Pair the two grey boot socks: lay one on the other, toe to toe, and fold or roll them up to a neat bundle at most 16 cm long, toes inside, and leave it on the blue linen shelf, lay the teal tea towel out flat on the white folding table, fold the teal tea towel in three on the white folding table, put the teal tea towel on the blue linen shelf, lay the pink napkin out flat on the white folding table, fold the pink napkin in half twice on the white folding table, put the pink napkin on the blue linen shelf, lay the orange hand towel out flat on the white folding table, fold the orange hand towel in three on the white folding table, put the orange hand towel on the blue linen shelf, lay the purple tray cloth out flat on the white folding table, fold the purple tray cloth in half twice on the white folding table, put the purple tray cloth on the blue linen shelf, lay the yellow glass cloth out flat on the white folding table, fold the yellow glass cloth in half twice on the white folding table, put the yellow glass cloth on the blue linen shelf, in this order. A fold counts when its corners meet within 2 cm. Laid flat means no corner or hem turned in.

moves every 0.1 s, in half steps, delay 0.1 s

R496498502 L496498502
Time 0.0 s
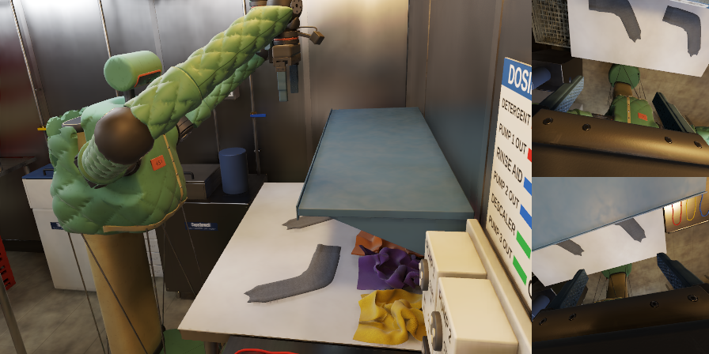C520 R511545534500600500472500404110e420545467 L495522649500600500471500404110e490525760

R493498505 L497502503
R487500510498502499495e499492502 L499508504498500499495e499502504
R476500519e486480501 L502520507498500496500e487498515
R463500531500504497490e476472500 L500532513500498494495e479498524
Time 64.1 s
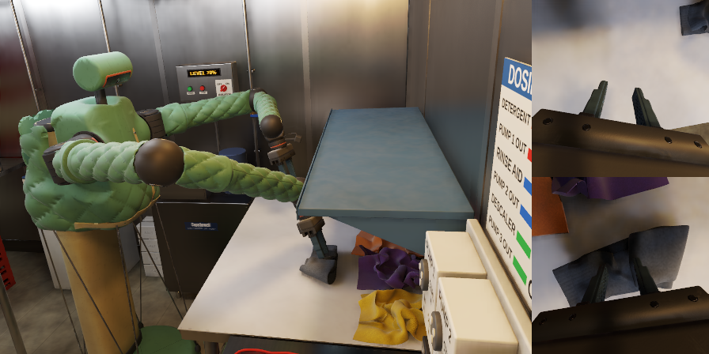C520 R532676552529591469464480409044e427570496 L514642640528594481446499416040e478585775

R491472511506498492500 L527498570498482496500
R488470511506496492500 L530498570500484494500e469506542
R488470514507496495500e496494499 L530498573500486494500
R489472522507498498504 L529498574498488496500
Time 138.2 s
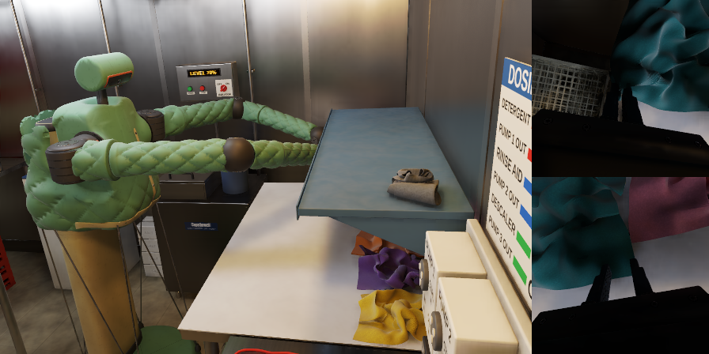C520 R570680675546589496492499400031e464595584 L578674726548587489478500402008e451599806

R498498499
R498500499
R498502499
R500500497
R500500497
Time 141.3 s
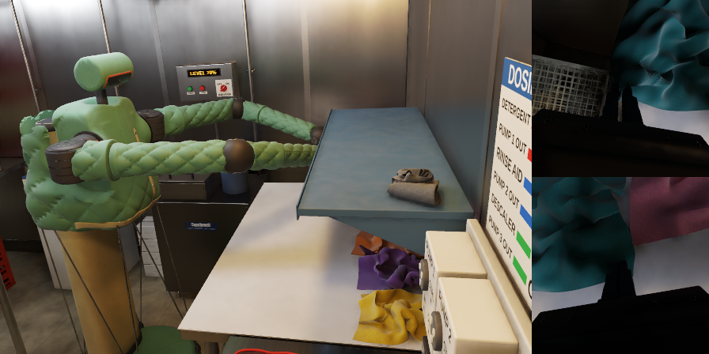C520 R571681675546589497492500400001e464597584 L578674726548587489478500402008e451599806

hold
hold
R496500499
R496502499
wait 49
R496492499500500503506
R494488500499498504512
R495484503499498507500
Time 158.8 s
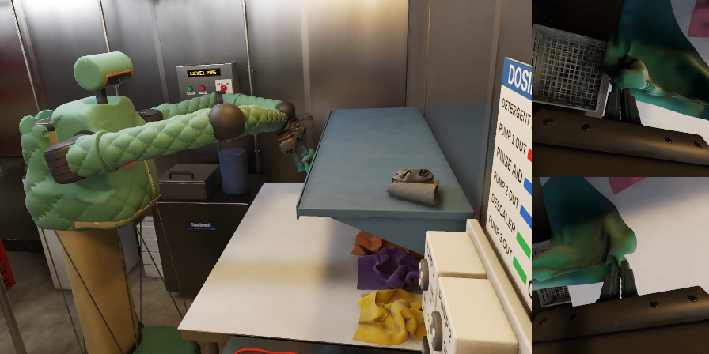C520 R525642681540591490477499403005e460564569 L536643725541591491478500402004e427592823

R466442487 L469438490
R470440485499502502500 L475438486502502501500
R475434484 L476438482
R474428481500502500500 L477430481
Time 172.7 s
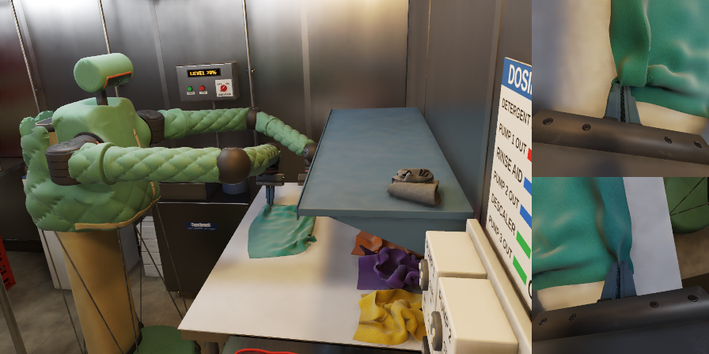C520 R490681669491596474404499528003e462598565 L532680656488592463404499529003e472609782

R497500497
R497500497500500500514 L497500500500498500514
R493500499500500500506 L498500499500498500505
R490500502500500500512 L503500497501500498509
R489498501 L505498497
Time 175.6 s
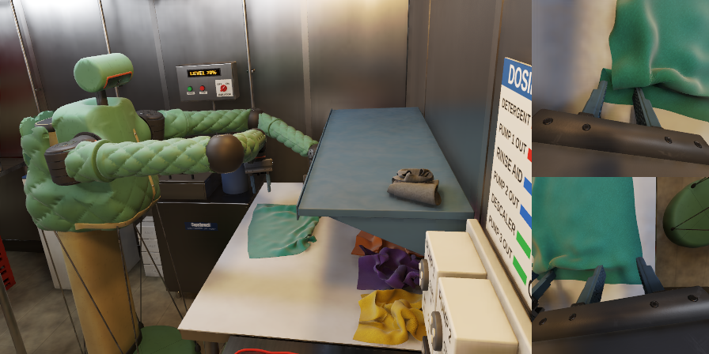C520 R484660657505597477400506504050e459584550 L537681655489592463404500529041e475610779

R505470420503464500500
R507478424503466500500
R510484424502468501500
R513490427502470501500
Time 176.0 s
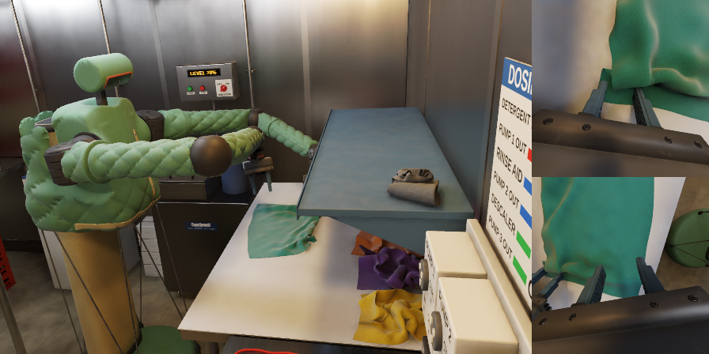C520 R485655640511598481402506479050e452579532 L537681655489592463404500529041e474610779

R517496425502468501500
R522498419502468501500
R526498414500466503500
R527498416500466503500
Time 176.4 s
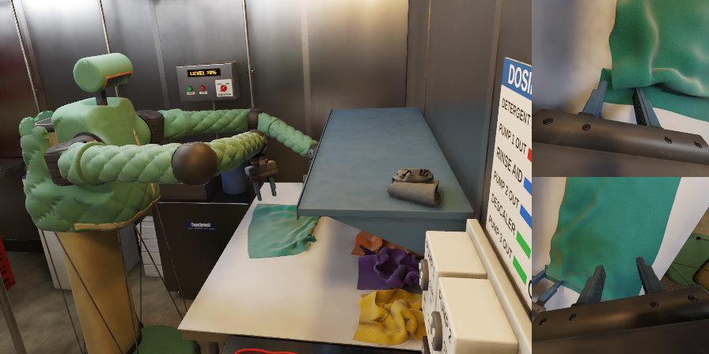C520 R490654624513598485410506456050e443579516 L537681655489592463404500529041e474610779

R530498418500466503500e462504446
R530500418500466503500
R530500418500466503500
R532500417497468503500
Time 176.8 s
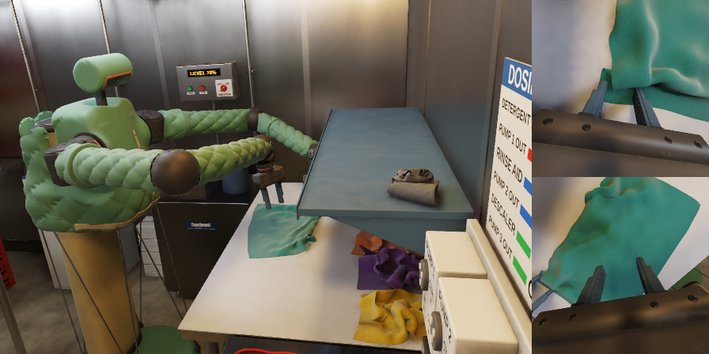C520 R497655606514598489425504434050e433579502 L537681655489592463404500529041e474610779

R535498422497470503500
R533498428499470502500
R532496432499474502500
R528494440499476502500
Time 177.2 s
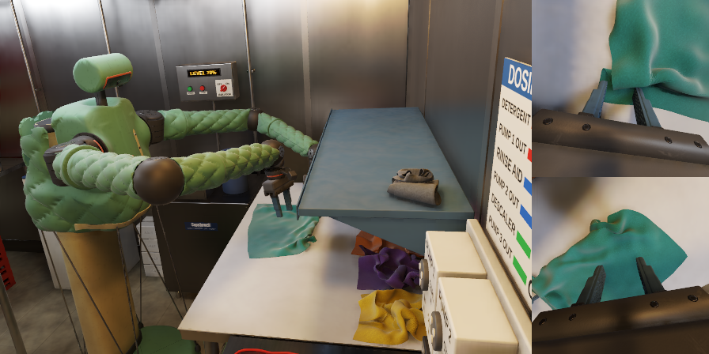C520 R505655589515598491442501418050e425580493 L537681655489592463404500529041e474610780

R524494450499480502500
R518496457497484500500e494502495
R512498471497490500500
R507498482500494500500
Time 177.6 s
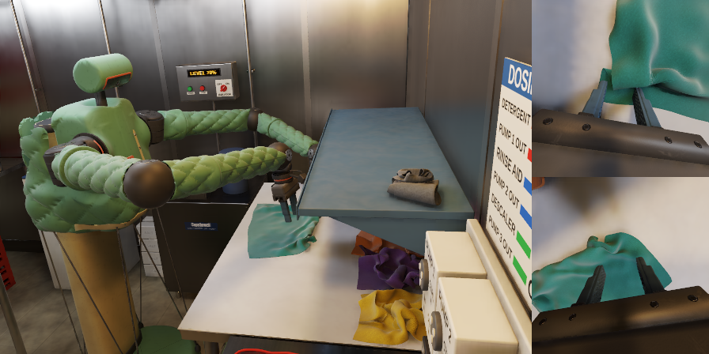C520 R510655579515599492454499411050e421580489 L537681655489592463404500529041e474610780

R502496491
hold
hold
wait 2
R483498499500496500500 L494484498503498500504
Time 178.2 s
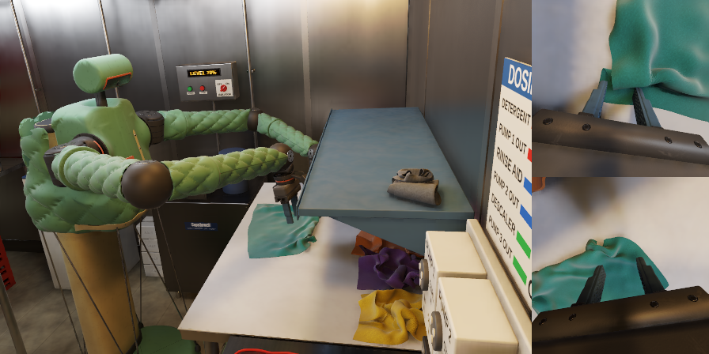C520 R511655578515599492455500410050e420580488 L537681655489592463404500529041e474611780

R469498497498492499500 L491466498503496500500
R457498495500488497500 L490448499503496500500
R454496495501488498500 L487444502504494498500e505478494
R460496497500488500500 L485450503504490498500
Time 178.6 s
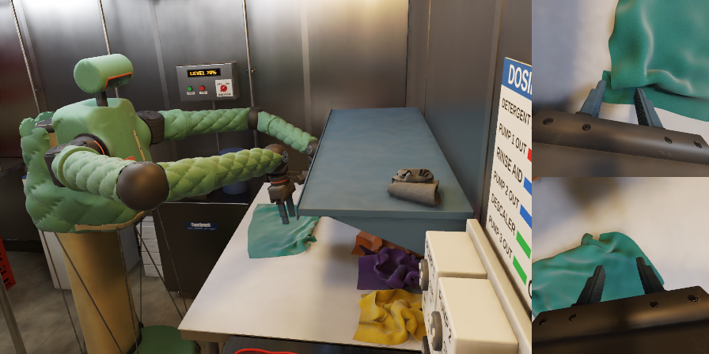C520 R506655577516598493460500408050e416580485 L536675655490593465404499527045e474608780

R467498498500490500500 L482460503504486498500
R470506498500492500500 L475472505503480500500
R473504495500492500503 L471470507503476500504
R471504494500490500500 L462470510503472500500
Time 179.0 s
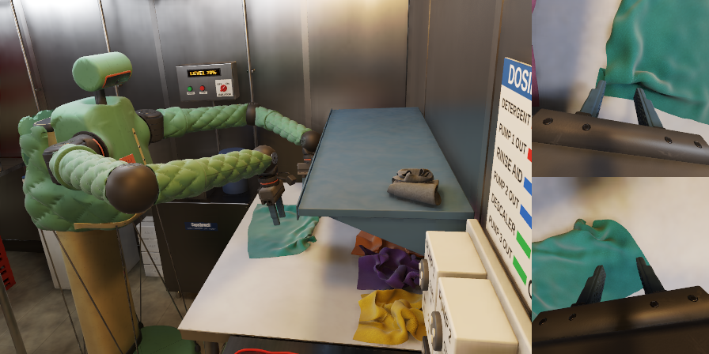C520 R499655577517598494468500405050e412580481 L533666655494594466401500516045e472604783

R470502495502492501500 L455470509504468498500
R470500495502492501497 L451474511506464500500e490486515
R474500496500492500500 L451478514504464501500
R477502496500492500500 L454480516503462503500
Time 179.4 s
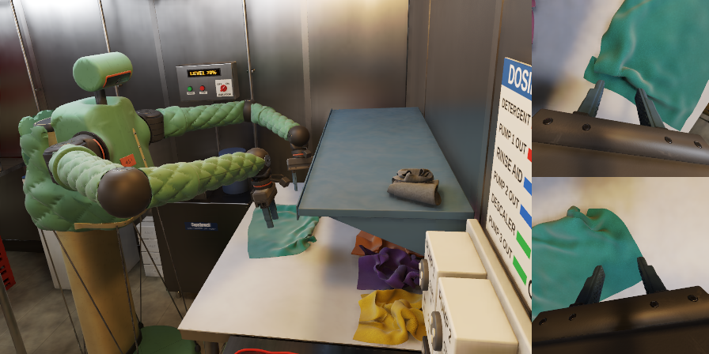C520 R493656576517598495474500403053e408581478 L524661658503595469400500492049e468600789

R479502500500494500500 L456484518503462503500
R480504499500494500500 L453488515504464501503
R479504497500492500500 L453490515504466501500
R479502497500492500500 L454492514504468501500e495494506
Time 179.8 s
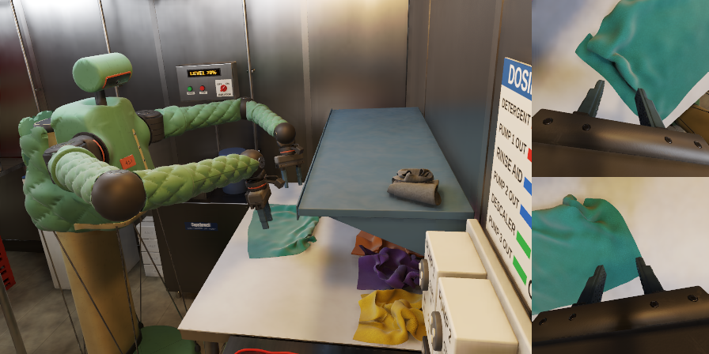C520 R489657576517598496479500402048e406581476 L515658662510596473407500464049e463599794

R479502497500494500500 L456494512503468503495
R479502497500494500500 L453496512503466503500
R479502497500494500500 L451500511503466503500
R479502497500494500500 L448500508503466503500
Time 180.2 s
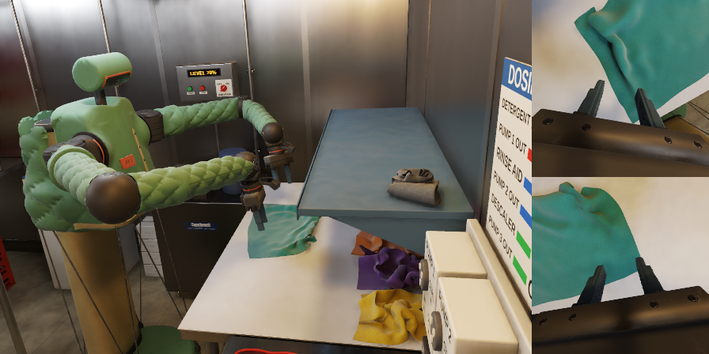C520 R485658576517598497484500401048e404582475 L505657665515597479418500442047e461597798

R479502497500492500500 L448502506503464503500
R479502497500492500500 L445502506503462503500e508500491
R480502496500494500500e494502495 L445502506505464504500
R481504494500494500500 L447500507505464504500
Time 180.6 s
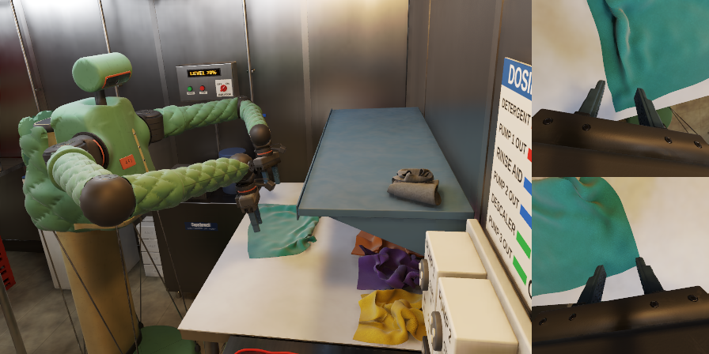C520 R480659576518598498490500401048e401583473 L494658667519597485437500422047e460598798

R480502496500494500500 L448502508502464504500
R479506497500494500500 L451506508502466504500
R484502497500494500500 L455502506502470504500
R487502497500494500500 L458500503502472504500
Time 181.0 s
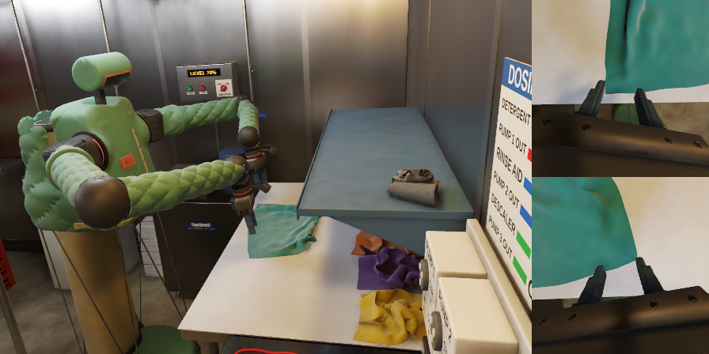C520 R477660575518598499494500400048e398583471 L484659669519598492460500408047e460598798

R486502498500496500500 L463502503502474501500
R487500500500496500500 L467502501502478501500
R489500501500496500500 L470502501500482503500
R490498499 L477500499500488503500
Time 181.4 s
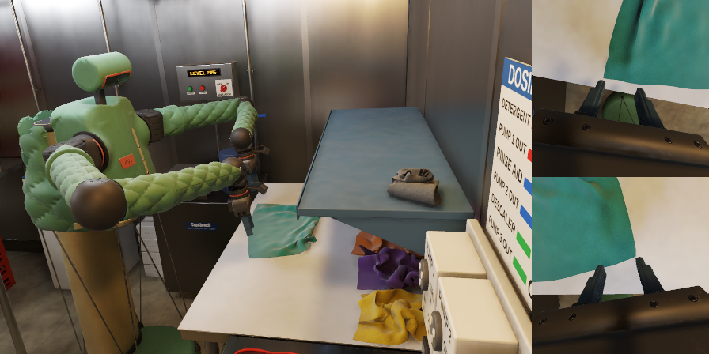C520 R474661575518598499498499400048e397584470 L476660669518598496479500402047e461599797

L486500498500494500500
L491498498500496500500
hold
hold
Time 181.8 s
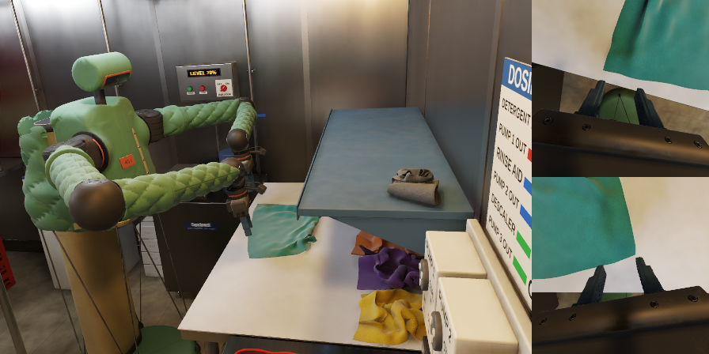C520 R473661575518598499499499400048e396584470 L473661669517598497485500401047e462599796

hold
hold
R496502499500498500500 L498504499
R497508500 L500510500502500501500
R498518499500498500500 L504520501
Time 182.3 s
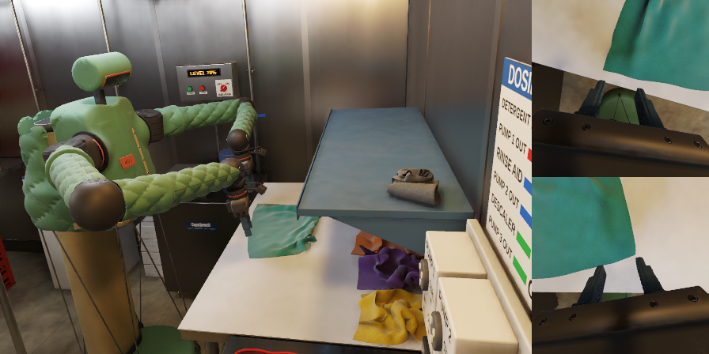C520 R473662575517598499500499400048e396584470 L473662669517598498485500401047e462600796

R500528500500496500503 L509528502500500503500
R500536500 L509536502500500503500
R500540500500496500497 L509540502502498504500
R500542500501496498500e509522505 L512542502502498504500
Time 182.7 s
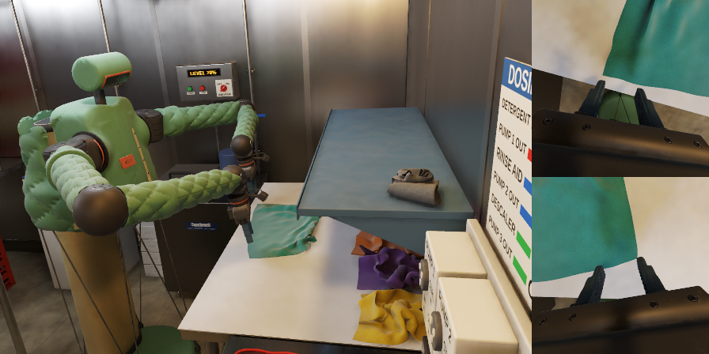C520 R474669575517599500502499400051e397587470 L475669670515599498486500401047e461602796

R497542500503496500500 L513540500499500504503e505512494
R497538500502496501500 L510536501499500504500
R499530502500496500500 L507528501
R499524502 L503524500502500501497
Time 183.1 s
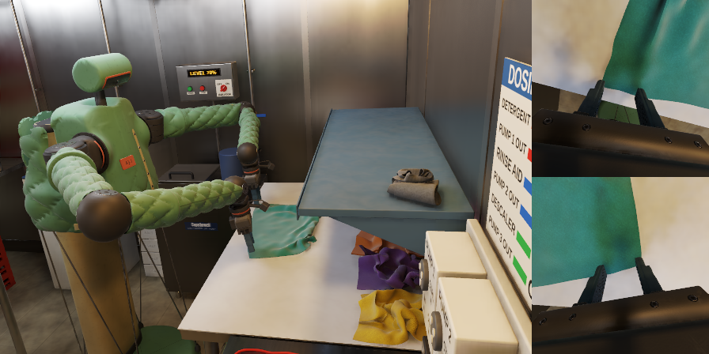C520 R474678575517599501505500400047e399591471 L478677670511599498486500401050e462605796

R500512500500498500500 L503512500502500501500
R500504500 L500504500
hold
L497496500500500500506
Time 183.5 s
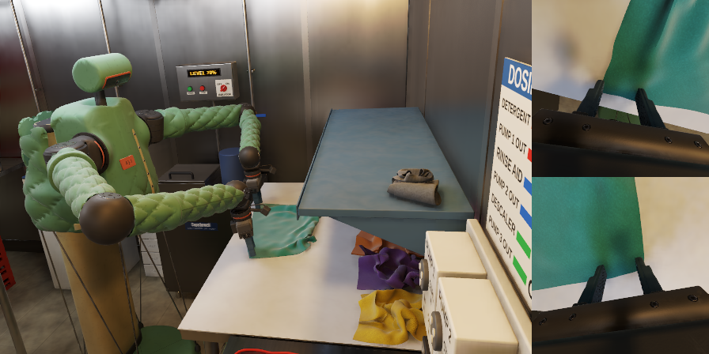C520 R474681575517599501506500400047e400593471 L479681671510599499486501401050e462607795

hold
hold
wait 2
R498500499 L497498497
R498502499 L497500497
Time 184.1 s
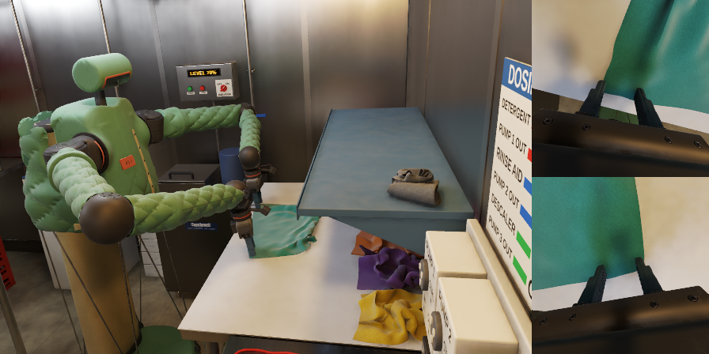C520 R474681575517599501506500400047e400593472 L479681671510599499486500401046e462607795

R497502500 L498502499
R497502500 L498502499
R498502499500500500497 L498502499
R498504499500500500509 L498504499
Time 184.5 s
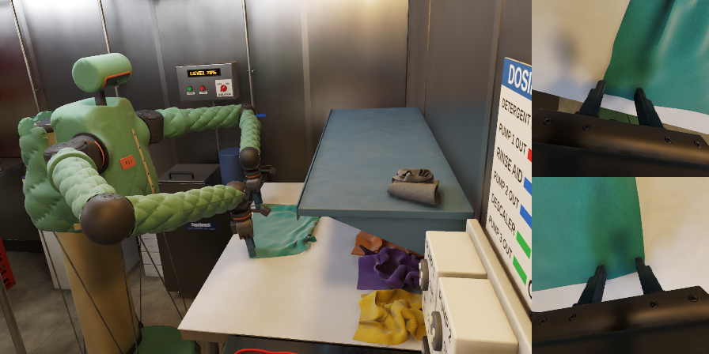C520 R474681575517599501506500400047e400593472 L479681671510599499486500401046e462607795

hold
L498502499
R498504499501500498492 L498502499500500500491
R499504502 L498502496500500500490
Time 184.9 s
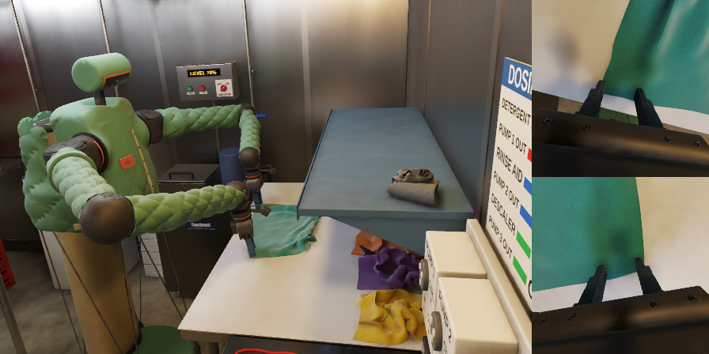C520 R475681576517599501506500400046e400593472 L479681671510599499486500401046e462607795

R497504503500500500490 L497502495501500498490
R498502506500500500495 L497502492501500498497
R498502506500500500490 L497502492500500500490
R498504506 L497502495500500500490
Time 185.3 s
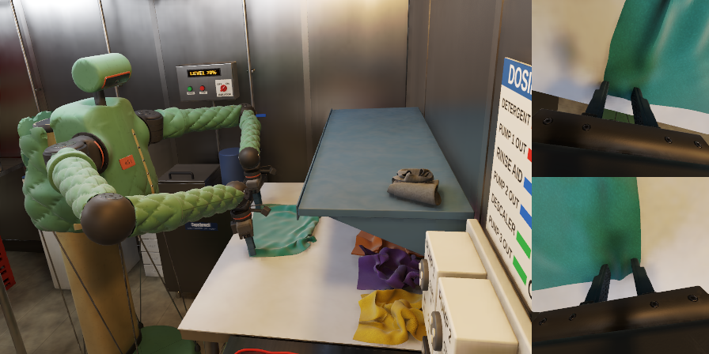C520 R475681576517599501506500400033e400594472 L479681670511599499486500401036e463607794

R496502505500500500496 L497502495501500498495
R495502506 L497502495
R496502505500500500493 L497502495500500500493
R498502506 L497502495
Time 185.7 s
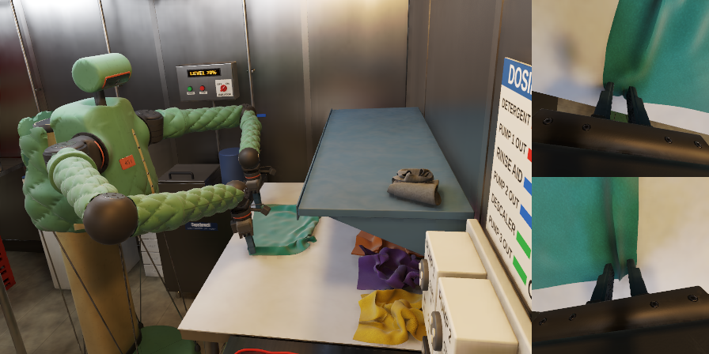C520 R474681578517599501506500400022e401594473 L479681668511599499486500401022e464608793

R498502506500500500495 L497502495502500501495
L497502495
R497504503500500500497 L497502495501500498496
R496502505 L495502493
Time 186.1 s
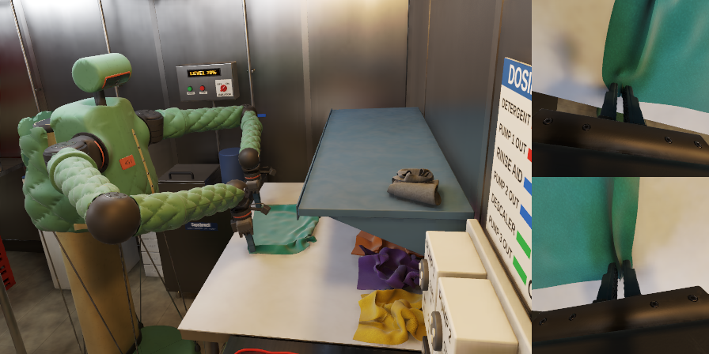C520 R474681579517599501506500400010e402594473 L479681667510599499486500401011e465608792

R496502505500500500495 L497504495500498500495
R498502506 L497504495
L497502495
hold
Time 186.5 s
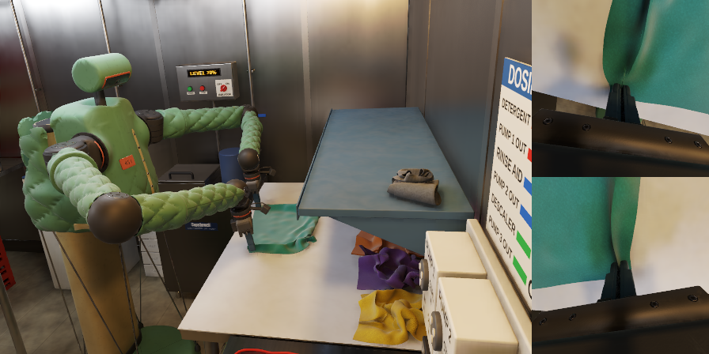C520 R474681580517599501506500400002e403594474 L478681666511599499487500401002e466608791

R497502500
hold
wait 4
R498494499501502498500 L503492497500500497500
R500482494501504496500 L507480495
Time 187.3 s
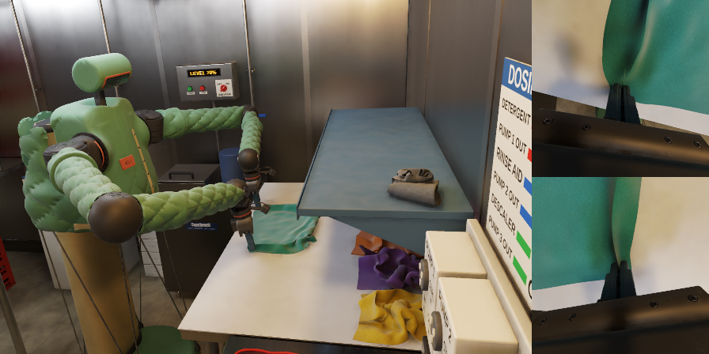C520 R474681580517599501506500400002e404594474 L478681666511599499487500401002e466608791

R501464490500508494500 L511460493498498493500
R502446486500510494500 L515442492499498489500
R506432484501512493500 L516430485499496486500
R511424483499514492500 L517424477498496487500
